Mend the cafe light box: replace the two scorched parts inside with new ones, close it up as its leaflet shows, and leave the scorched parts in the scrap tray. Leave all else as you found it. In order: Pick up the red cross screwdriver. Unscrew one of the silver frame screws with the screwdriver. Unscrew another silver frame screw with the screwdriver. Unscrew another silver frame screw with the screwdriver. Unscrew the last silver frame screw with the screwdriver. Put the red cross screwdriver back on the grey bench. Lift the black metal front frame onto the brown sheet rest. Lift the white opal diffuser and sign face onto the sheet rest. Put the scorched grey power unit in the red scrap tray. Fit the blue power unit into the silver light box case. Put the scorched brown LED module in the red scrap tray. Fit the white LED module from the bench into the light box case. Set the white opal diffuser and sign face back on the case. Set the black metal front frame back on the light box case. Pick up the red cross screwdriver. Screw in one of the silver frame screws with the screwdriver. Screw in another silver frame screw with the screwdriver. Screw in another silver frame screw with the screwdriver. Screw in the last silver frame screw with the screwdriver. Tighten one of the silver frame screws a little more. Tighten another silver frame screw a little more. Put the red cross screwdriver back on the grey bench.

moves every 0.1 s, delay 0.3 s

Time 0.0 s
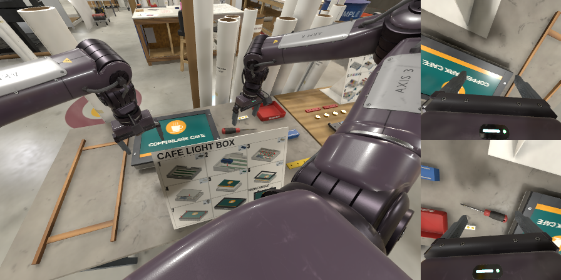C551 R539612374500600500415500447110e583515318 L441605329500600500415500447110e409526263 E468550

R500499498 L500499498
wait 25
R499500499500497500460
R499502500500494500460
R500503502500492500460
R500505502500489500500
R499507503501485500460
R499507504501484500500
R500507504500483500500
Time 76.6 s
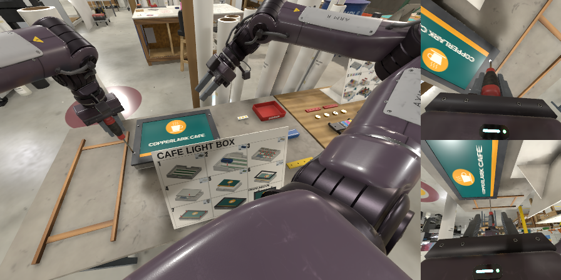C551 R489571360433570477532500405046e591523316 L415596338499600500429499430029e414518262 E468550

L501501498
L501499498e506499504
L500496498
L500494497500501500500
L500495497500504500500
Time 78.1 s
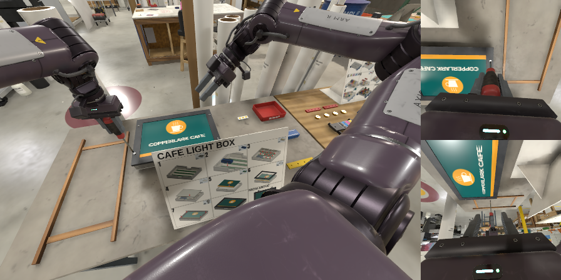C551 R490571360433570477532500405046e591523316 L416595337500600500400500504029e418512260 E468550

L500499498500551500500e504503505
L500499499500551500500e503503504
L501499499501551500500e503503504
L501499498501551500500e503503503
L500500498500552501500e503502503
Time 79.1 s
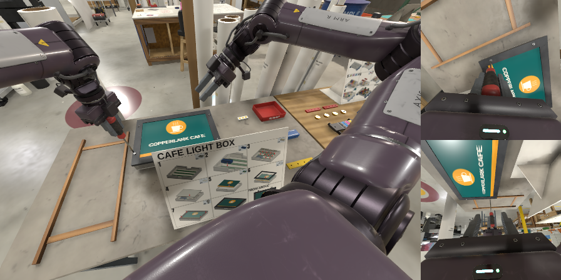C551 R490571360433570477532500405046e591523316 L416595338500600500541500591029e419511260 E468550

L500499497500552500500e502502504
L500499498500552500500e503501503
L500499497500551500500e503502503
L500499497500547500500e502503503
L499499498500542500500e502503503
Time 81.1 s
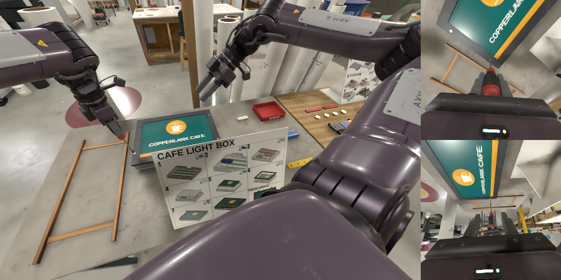C551 R490572360433570477532500405046e591523316 L416595338500600500571500430029e418512260 E468550

L500503498
L500504498
L500504498501496500500
L500504499500491499500
L499504499500484499500
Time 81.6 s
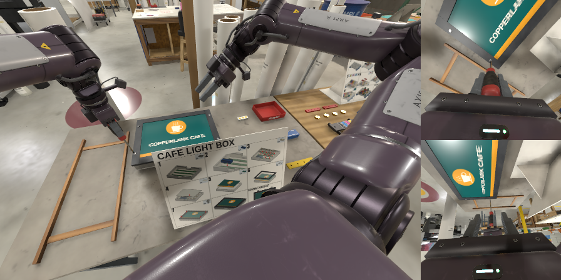C551 R489572360433570477532500405046e591523316 L416596338500600500571500430029e418513261 E468550

L500504498500476500500
L500504498501468500500
L500503498501461499500
L499503499500455499500e498509504
L499503499500450499500e502505504
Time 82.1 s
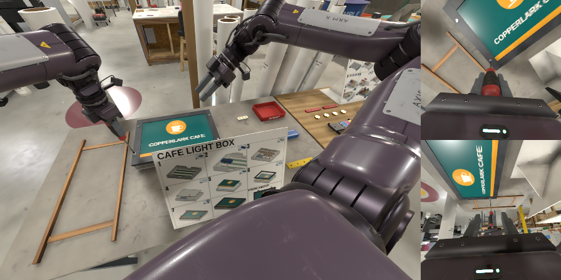C551 R489572360433570477532500405046e591523316 L416596338499600500592500460029e416515261 E468550

L500503499500448500500e502504503
L500503499500448501500e501505503
L499503498500448500500e502504503
L498503498500448500500e502503502
L499503498500448500500e501503503
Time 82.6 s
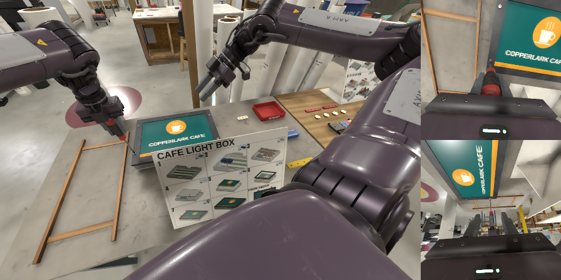C551 R489572360433570477532500405046e591523316 L416596338500600500582500557029e416517262 E468550

L499503498500448500500e502504504
L499503498500448500500e503503503
L499503497500447500500e503501503
L499503497499448501500e503502504
L499503497499448500500e503504505
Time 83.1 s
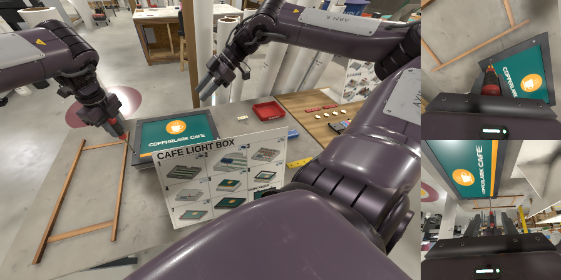C551 R489571360433570477532500405046e591523316 L416596338501600501498499600029e415517262 E468550

L499503497499447500500e503504504
L499503497499448500500e503503504
L499503497499448500500e503503504
L500503497499448500500e503504503
L500503496500448500500e502505503
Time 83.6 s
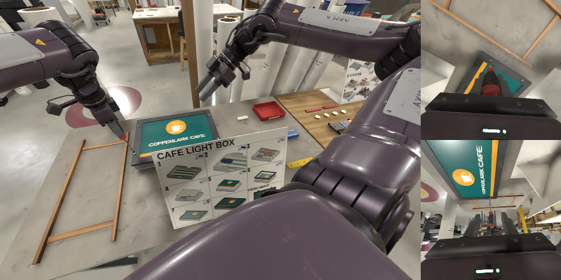C551 R489572360433570477532500405046e591523316 L415597338500600501416499554029e415517262 E468550

L500502496500449499500e502504502
L500502496499452499500e502503503
L501502497499457499500e503503504
L500500498500465500500
L500499497500472500500
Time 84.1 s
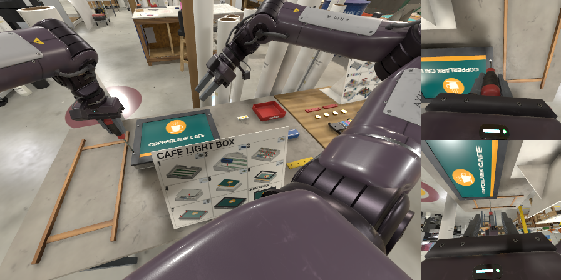C551 R489571360433570477532500405046e591523316 L416596338500600500404500472029e415517261 E468550

L500499497500480500500
L499500497500488500500
L499500498500494500500
L500499498
hold
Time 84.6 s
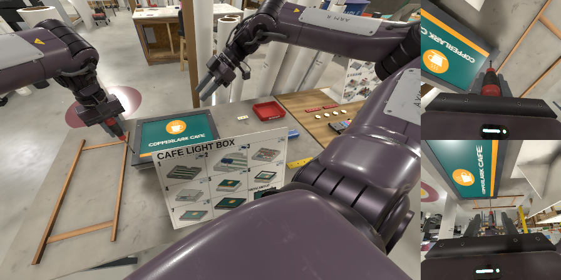C551 R490571360433570477532500405046e591523316 L416597338500600500428500431029e414519262 E468550

L500499497
hold
hold
L500497498
L500494498
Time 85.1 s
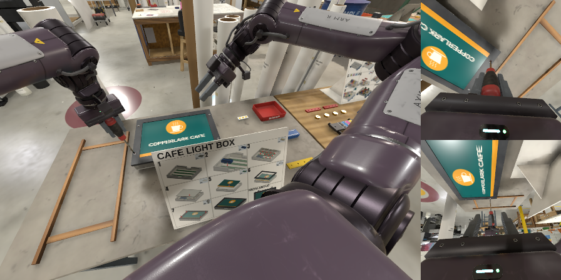C551 R490571360433570477532500405046e591523316 L416597338500600500429500429029e414519262 E468550

L500493497
L500494497500501500500
L500496497500504500500
L499499498500509500500
L499500498500517500500e505497501
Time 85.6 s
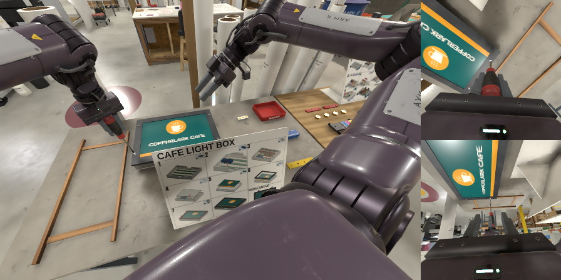C551 R490571360433570477532500405046e591523316 L416594337500600500429500430029e415518262 E468550

L500499498501524500500
L500499498501531500500
L499499498500538500500
L499499498500545500500e512492501
L500499498500549500500
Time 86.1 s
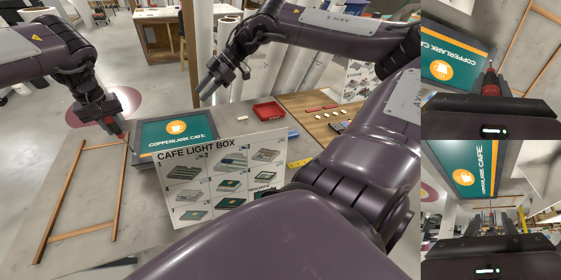C551 R490572360433570477532500405046e591523316 L416594338500600501408500461029e416515261 E468550

L500499498500551500500e507497502
L500499499500551500500e503502504
L500500499500551500500e503503504
L500500499501551500500e503503503
L501499498501551500500e503503503
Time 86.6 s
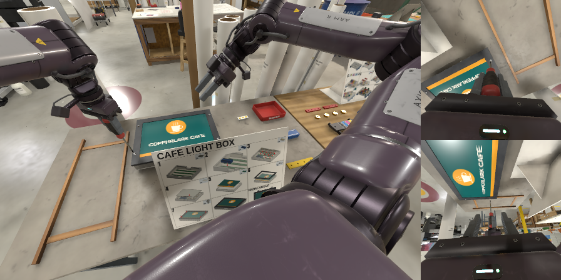C551 R489571360433570477532500405046e591523316 L415594338500600500413500550029e419512260 E468550

L501498497500551501500e502503503
L500499497500552501500
L500500498500552500500e503502503
L500499498500551500500e501505504
L500499498500551500500e501504503
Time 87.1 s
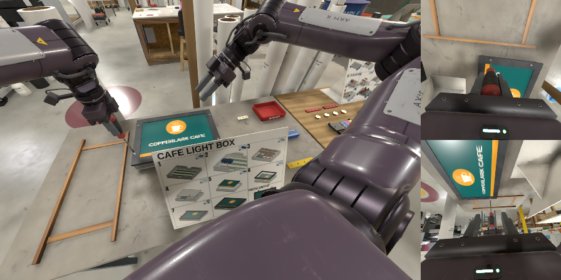C551 R490571360433570477532500405046e591523316 L416594338500600500493500600029e419511260 E468550

L499499497500551500500e502502502
L500499497500551500500e501503502
L500499497500552500500e501503502
L500500498500552500500e502503503
L500500498500551500500e503502502
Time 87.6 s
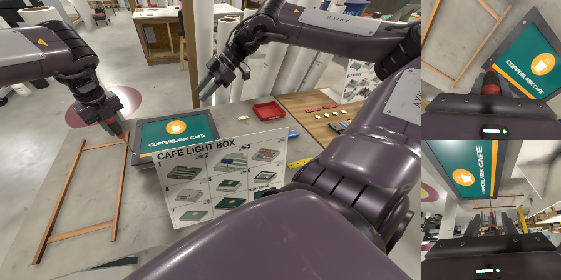C551 R490571360433570477532500405046e591523316 L416594338500600500579500562029e419512260 E468550

L500499498500550500500e502502502
L500499497500547500500e502503503
L500499497500543500500
L499499498500535500500e502503503
L500499498500527500500
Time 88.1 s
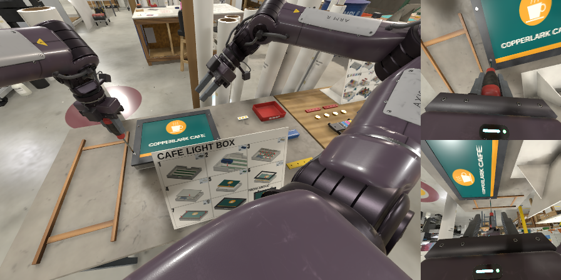C551 R490571360433570477532500405046e591523316 L416594338500600500596500471029e419511260 E468550

L500500498500519499500e500506504
L500499498500513500500
L499499498500506500500
L500499498
hold
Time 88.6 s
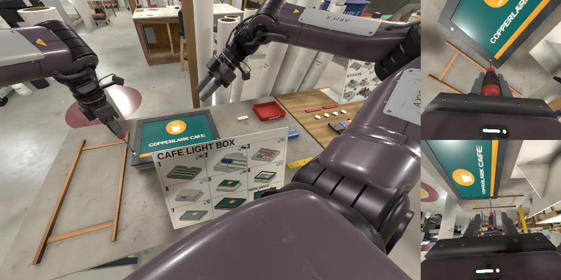C551 R490572360433570477532500405046e591523316 L416594338500600500572500430029e419512260 E468550

hold
L500500499
L500501499
L500502499
L499503498
L499503498
L500503498500501500500
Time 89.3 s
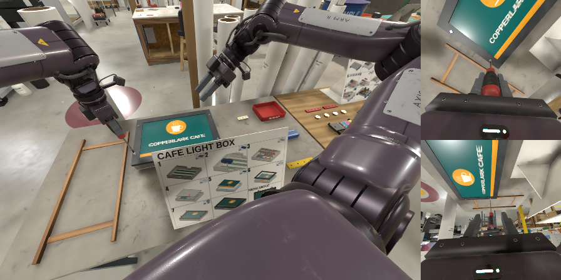C551 R490571360433570477532500405046e591523316 L416595338500600500571500430029e419512260 E468550

L500503498
L500503497501499500500
L500501497501495500500
L500500498500491500500
L500500499500484500500
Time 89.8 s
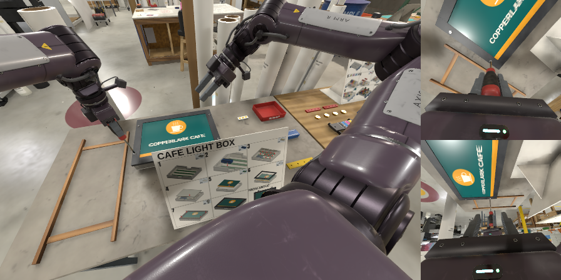C551 R490571360433570477532500405046e591523316 L416597338500600500571500429029e418513260 E468550

L501500499500476500500
L500500499500468499500
L500500499501462499500
L500500498501455500500e498509504
L500500499501451500500e501505504
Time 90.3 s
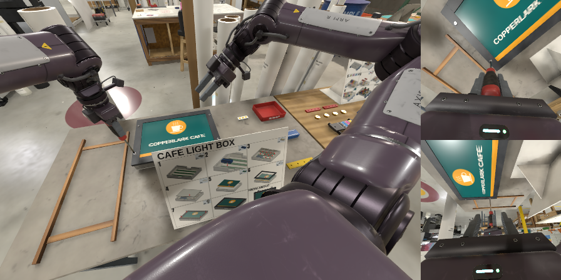C551 R490571360433570477532500405046e591523316 L416597338500600500589500454029e417515262 E468550

L500500499501449499500e503502503
L500500499501448499500e503501503
L500500498500449500500e502502503
L500500498500449500500e502502503
L499500498501449500500e501503502
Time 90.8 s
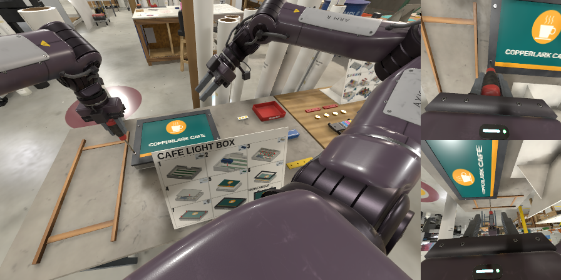C551 R490571360433570477532500405046e591523316 L416596338500600500591500541029e416517262 E468550

L499500498501449500500e501504502
L499499498500448499500e502503503
L499499498500448499500e502502503
L499499498500449500500e502502503
L500499498500449500500e502503503
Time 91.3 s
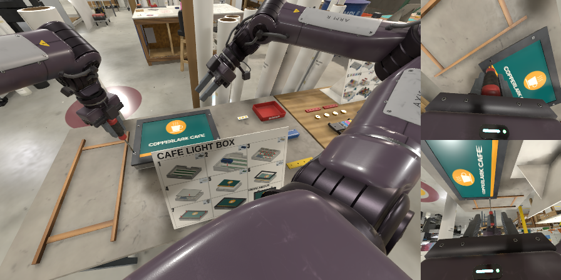C551 R489571360433570477532500405046e591523316 L416597338500600500517500599029e416517262 E468550

L500499498501449500500e503502502
L500499497501449500500e503501502
L500499498500448500500e503501502
L499499498500448500500e503501503
L500500498500449500500e502503503
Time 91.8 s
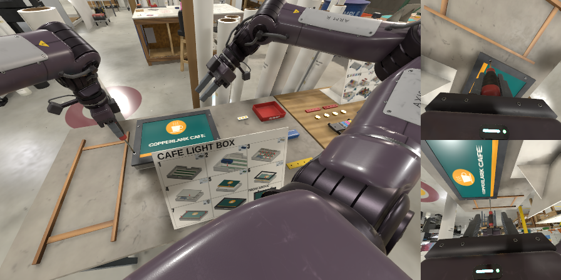C551 R490571360433570477532500405046e591523316 L416596338500600500421500562029e416517262 E468550

L500499497501450500500e501503502
L499499497501453500500e502502502
L499499498501458499500
L500499498500465500500e501506505
L500500498500472500500
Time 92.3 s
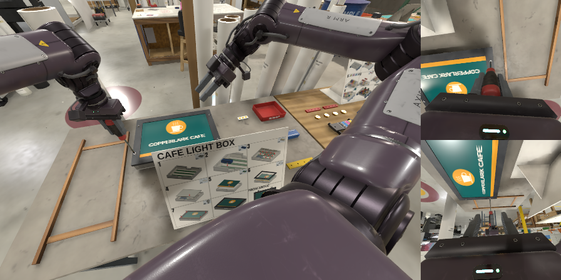C551 R490571360433570477532500405046e591523316 L416596338499600500402500480029e416517261 E468550

L500500498500480500500
L500499497500488500500
L500499497501494500500
hold
L500499498500500500500
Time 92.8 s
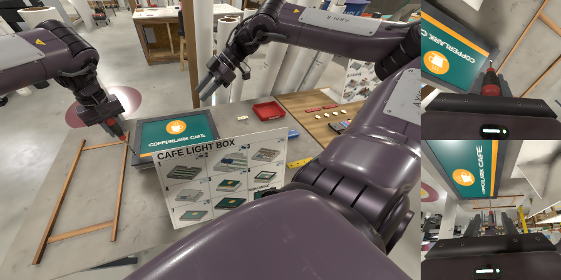C551 R490571360433570477532500405046e591523316 L416597338500600500428500431029e415519262 E468550

L500499498
hold
L500499498
R500495498e497495502 L500495498e504497503
R500488498e497489502 L499489497e504490503
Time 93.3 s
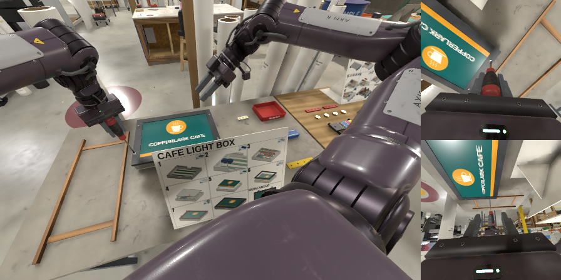C551 R490571360433570477532500405046e591523316 L416597338500600500429500430029e414519262 E468550

R500481498e497482502 L500482497e504485503
R500476497e497478501 L500476497e505482504
R500475498e497477501 L500474498e505481504
R500476498e497477502 L500476498e505481504
R499478498e497478502 L500480498e504482504
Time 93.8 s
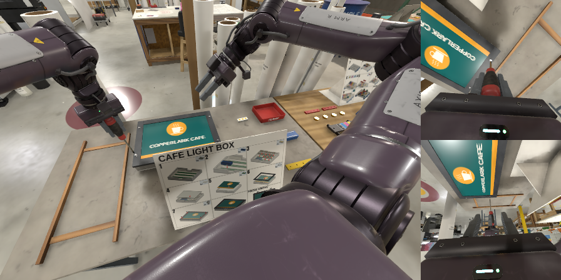C551 R490570360433570477532500405046e592522315 L416596338500600500429500430029e415517262 E468550

R499480498e497479502 L499481498e503483503
R500481498e497479502 L499481497e503483503
R500480498e497479502 L500480497e503483503
R500479498e497479502 L500480497e503483504
R500479498e497479502 L500479497e504483504
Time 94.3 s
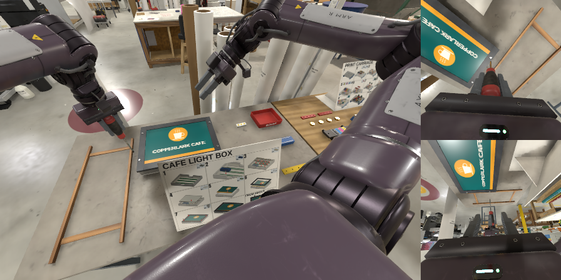C551 R490570360433570477532500405046e591521315 L416595338500600500429500430029e415517262 E468550

R500481498e497480502 L500481498e504484504
R500483498e497481502 L500483498e503484504
R500487498e498482503 L500487497e501486504
R500493498
hold
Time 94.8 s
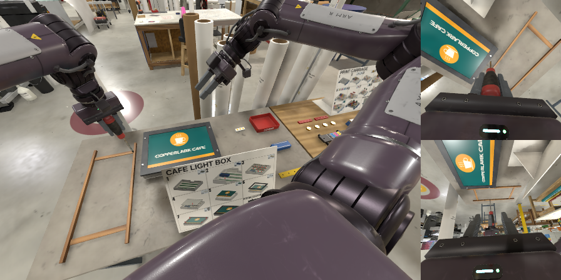C551 R490570360433570477532500405046e591522315 L416595338500600500429500430029e415518262 E468550

L499499498
hold
hold
hold
B503499493
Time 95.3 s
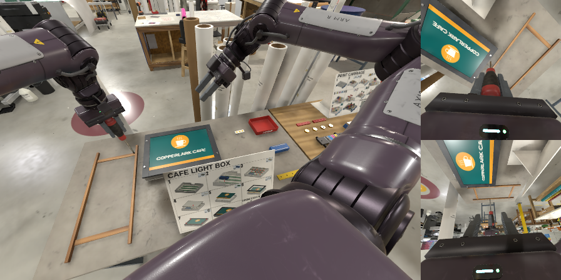C551 R490571360433570477532500405046e592523316 L416596338500600500429500430029e414519262 E468550

L500499497 B509496480
B516493465
B521491453
B526489442
B529487435
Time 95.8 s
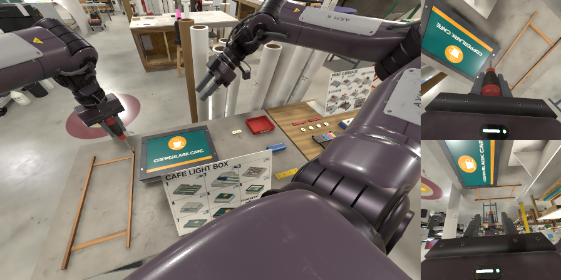C551 R490571361433571477532500405046e592523318 L416596339500600501429501430029e415519264 E468550

B531486430
B531485429
B530486431
R500498496 B528488437
B524490446
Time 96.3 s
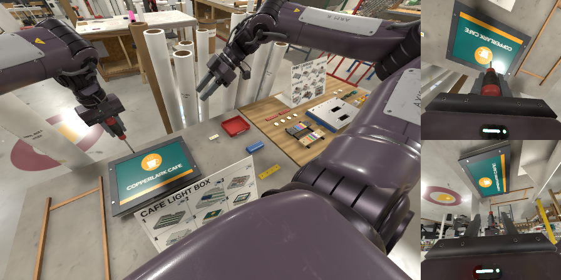C551 R490571360433570477532500405046e592523315 L416596338500600500429500430029e415518261 E468550

B518491458
B512494472
B506498486
hold
hold
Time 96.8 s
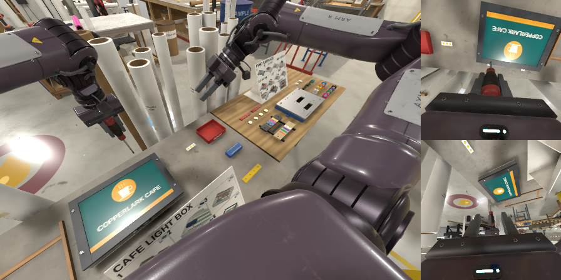C551 R489571359433570477532499405046e592523314 L416596337500600500429500430029e414518260 E468550

hold
hold
hold
hold
hold
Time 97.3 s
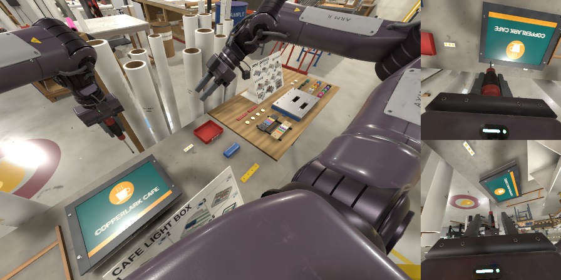C551 R490571360433571477532500405046e592523316 L416596338500600501429500430029e415519262 E468550

hold
R499498496 L500500496500504500500
L500501498500510500500
L501503499500517500500
L502504500500524500500
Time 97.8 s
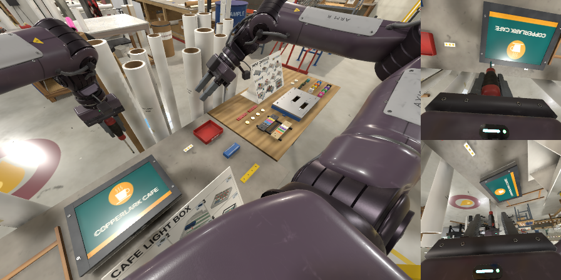C551 R489571360433570477532500405046e592523316 L416596338500600500427500431029e414518262 E468550

L502505500500533500500
L502506499501539500500
L503508499501545500500e509495502
L503509500500550500500
R500499498 L504509500500552500500e507505507
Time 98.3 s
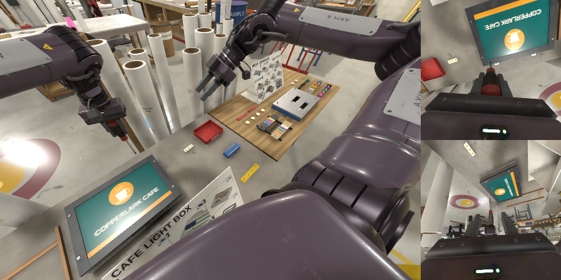C551 R490571360433570477532500405046e591523315 L417599338500600500403500477029e416517262 E468550

L503509501501552501500e501511508
L503510501500552501500
L503510501500552500500e505509508
L503509501500552500500e502512508
L503509500500552500500e502512508
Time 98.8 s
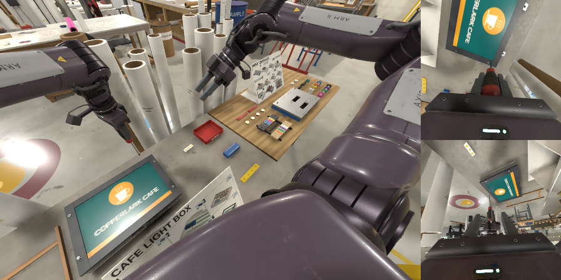C551 R489571360433570477532500405046e591523316 L419605340499600500434500575029e418518263 E468550

L504510500500552500500e504510507
L504510501501552500500e504509507
L503509501501553500500e504510507
L503508501500553500500e505511507
L503509500500552500500e505511507
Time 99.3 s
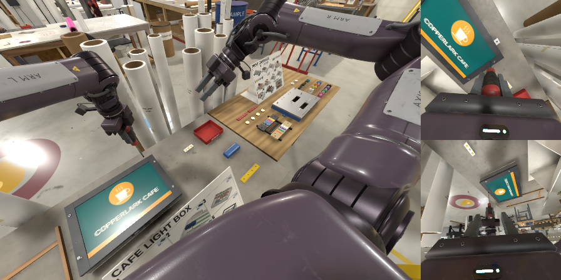C551 R489571360433570477532500405046e591523316 L421611342500600501527499596029e418522266 E468550

L503508500501552500500e505509506
L503508500501552500500e505509506
L503509500500552500500e505511508
L503510501500552500500e505512508
L504510501501552500500e506512507
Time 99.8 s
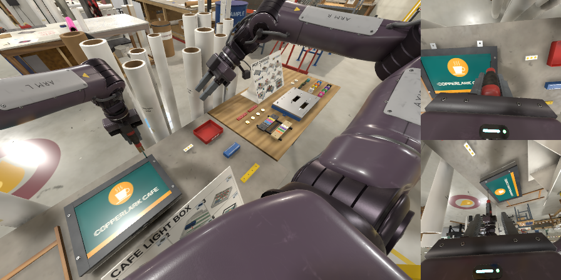C551 R490570360433570477532500405046e591523315 L422615343500600500592500539029e419525268 E468550

L504510500501552500500e507510506
L503509500500552500500e507509507
L503508500500548500500e506510507
L503508500501543500500e506511506
L502507499500536500500
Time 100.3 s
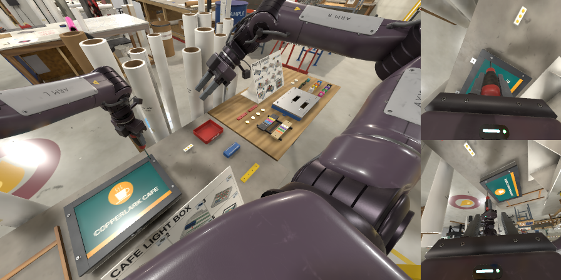C551 R489571360433570477532500405046e591523315 L424622345500600500583500444029e421530270 E468550

L502504498500528500500e505508505
L501501499501520500500
L500502497500512500500
L500501497500506500500
L500499498
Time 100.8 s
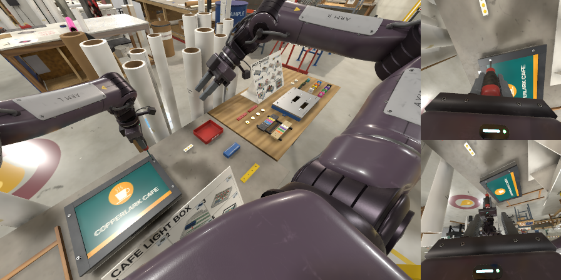C551 R489571360433570477532500405046e591523315 L426626346500600500535500406029e421533271 E468550

hold
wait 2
L499500498
L499501499
L500503499
L500504498
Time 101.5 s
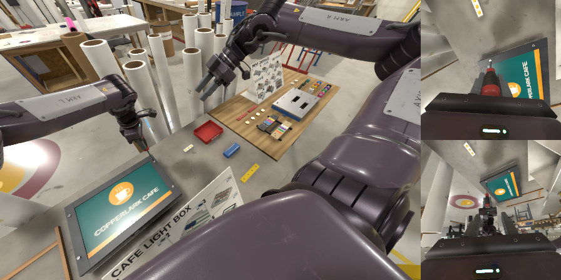C551 R489571360433570477532500405046e591523316 L426626346500600500530500405029e421533271 E468550

L500504498
L500503498e503510504
L500502497
L499502497
L499502497500496500500
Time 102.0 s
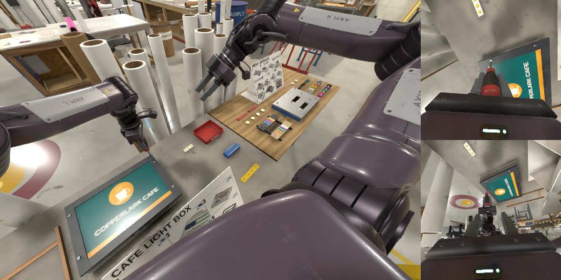C551 R489571360433570477532500405046e591523316 L426628347500600500530500405029e422535272 E468550

L500501497500490500500
L500501497500483500500
L500501497500476500500
L500501498500467500500
L500500498500460500500
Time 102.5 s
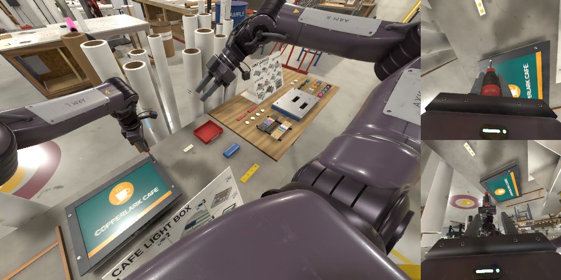C551 R489572360433570477532500405046e591523316 L426629347500600500540500408029e421537273 E468550

L500500498500454500500
L499500498501449500500
L499500497501447500500e502507502
L499500498501447499500e504501502
L500500498500448500500e506501502
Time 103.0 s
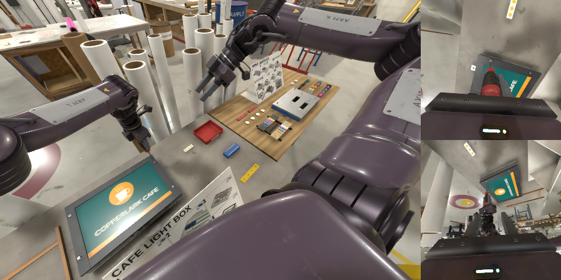C551 R489571360433570477532500405046e591523316 L426629347500600500591500458029e420542273 E468550

L500500498500447500500e507504503
L500500498500447500500e506504503
L500500499500447500500e505503503
L500500498500447500500e505503502
L499500498501447500500
